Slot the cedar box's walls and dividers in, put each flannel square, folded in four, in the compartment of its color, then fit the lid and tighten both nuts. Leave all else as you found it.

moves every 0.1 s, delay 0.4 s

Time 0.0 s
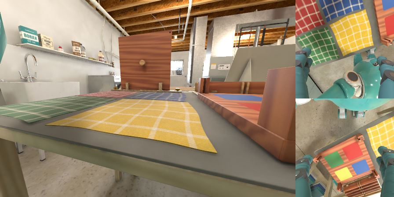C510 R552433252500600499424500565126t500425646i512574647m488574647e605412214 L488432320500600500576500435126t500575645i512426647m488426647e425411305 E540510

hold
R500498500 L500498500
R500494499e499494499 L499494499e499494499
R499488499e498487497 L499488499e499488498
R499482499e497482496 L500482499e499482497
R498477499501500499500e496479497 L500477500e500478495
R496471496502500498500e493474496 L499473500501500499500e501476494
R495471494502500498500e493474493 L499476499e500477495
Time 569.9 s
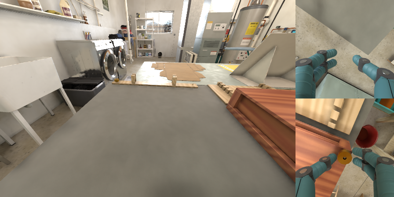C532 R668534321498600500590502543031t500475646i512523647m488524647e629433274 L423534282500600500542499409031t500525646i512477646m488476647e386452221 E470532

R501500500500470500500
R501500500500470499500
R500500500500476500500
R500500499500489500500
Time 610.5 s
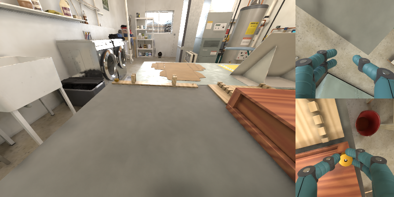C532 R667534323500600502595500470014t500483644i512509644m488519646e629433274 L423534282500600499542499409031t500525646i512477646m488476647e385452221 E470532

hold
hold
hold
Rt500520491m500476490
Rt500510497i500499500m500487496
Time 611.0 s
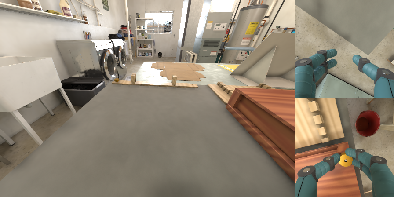C532 R667534324501600502596500470016t500482645i512510645m488520647e629433274 L423534282500600500542499409031t500525646i512477646m488476647e386452221 E470532

Rt500499500i500501500m500499500
Rt500498500i500502500m500501500
Rt500497500i500503500m500502500
Rt500497500i500504500m500503500
Rt500491500i500515501m500508500
Rt500487500i500522501m500513499
Ri500521501m500509499
Ri500511501m500504500
Ri500503501
hold
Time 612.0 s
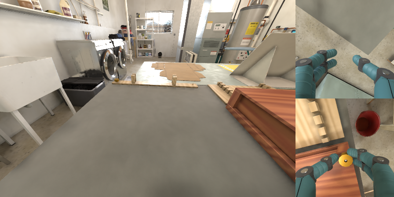C532 R667534324500600502595500470031t500475645i512519645m488526647e629433275 L423534282500600500542499409031t500525646i512477646m488476647e386452221 E470532

hold
Rt500499501
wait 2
R500496498499501500500
R499491496499502500500
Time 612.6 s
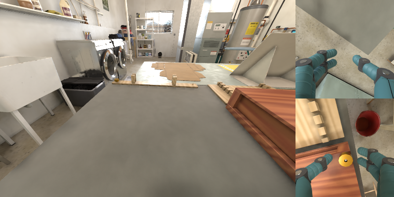C532 R667534324500600502595500470050t500466646i512533647m488533647e629433275 L423534282500600500542499409031t500525646i512477646m488476647e386452221 E470532

R497487496
R495484497500499501500
R493484497499495501500
R491485497499491500500
R488487495499490500500
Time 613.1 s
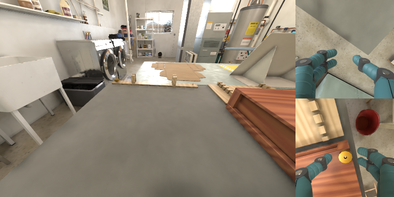C532 R666530323501600501595500468050t500466646i512533647m488533647e628431273 L423534282500600500542499409031t500525646i512477646m488476647e386452221 E470532

R488489494499491500500
R491492495500493500500
R494495497500495501500
R497497499
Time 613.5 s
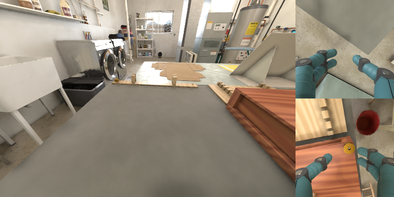C532 R662524321500600500598500479050t500466646i512533647m488533647e627426269 L423534282500600500542499409031t500525646i512477646m488476647e386452221 E470532

hold
hold
hold
hold
